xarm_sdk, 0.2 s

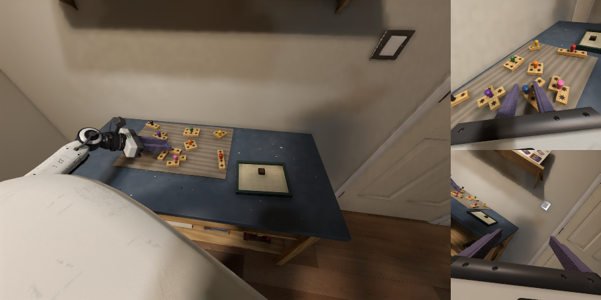R 314 -398 244, 81 58 -7, 56 -72 40, 128. L 419 534 47, 77 -27 -57, -33 -94 -1, 38. Base. Head 33 46. Camera 138 44 526, 59 38 -71, 54 -84 0
right.set_servo_cartesian([313.8, -397.9, 243.6, 99.8, -65.8, 116.9])
right.set_gripper_position(850)
left.set_servo_cartesian([419.1, 534.1, 46.8, -179.4, -55.0, -19.9])
left.set_gripper_position(250)
base.move(0.0, 0.0, 0.0)
head.move(32.7, 45.5)

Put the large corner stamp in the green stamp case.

right.set_servo_cartesian([313.9, -397.9, 243.6, 99.8, -65.8, 116.7])
left.set_servo_cartesian([419.4, 534.0, 48.4, -179.8, -54.9, -27.6])
